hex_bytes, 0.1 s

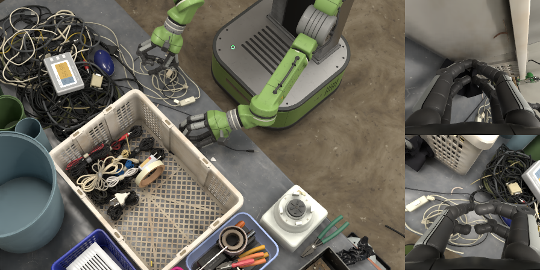R -135 1701 970, -44 74 -51, -90 -33 29, 0, tips 0 0 147, 18 11 108, -18 11 108, -18 -11 108. L -42 1739 771, -93 32 -20, -37 -82 43, 0, tips 18 4 148, 18 -6 149, -18 -10 147, -18 5 148. Camera 1795, 1 91 41, 100 -1 0

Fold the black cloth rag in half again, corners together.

800800800800800800FFF800800800800800800800800800800800800800800800800800800FFF8008A882680073A83980076782D8008B4833
